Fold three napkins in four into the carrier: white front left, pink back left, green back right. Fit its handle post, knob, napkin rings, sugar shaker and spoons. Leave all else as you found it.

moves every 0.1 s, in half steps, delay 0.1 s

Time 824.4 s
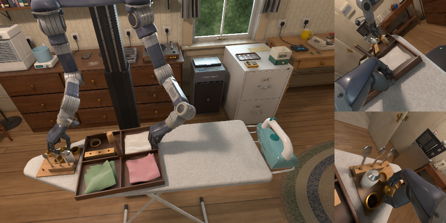C540 R369685410500600500423500437031t515524624i524570625m507570625r490541566l479539560e364642502 L482688421486599499599514507001t516460624i521445626m504445626r487446622l472449608e493635491

Rt502525491i499488496m499488495
Rr500500497l501501497
Rt501523492i499485496m500486495r500500497l501500497
Ri499486497
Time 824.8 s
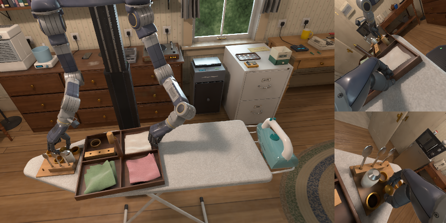C540 R369685410500600500423500437026t516529623i523570625m506570624r490541563l479539557e364642502 L482688421486599499599514508001t516460624i521445626m504445626r487446622l472449608e493635491

Rm500487496r500500497l500500498
Ri498487497r500500497l500500498
Rt502522493i498488497m499488496l500500498
Rt502520493i498489497m500489496r500501497l500501498
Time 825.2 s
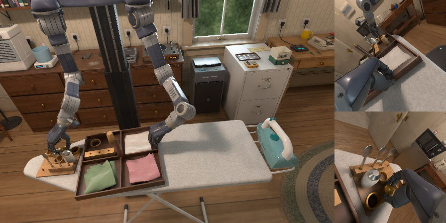C540 R369685410500600500423500437026t515528623i524569625m506570625r490540560l479539554e364642502 L482688421486599499599514508001t516460624i521445626m504445626r487446622l472449608e493635491

Rt501519494i499490497m500490497
Rt501518495
Ri499491498r499501499l500501499
Rt501518495
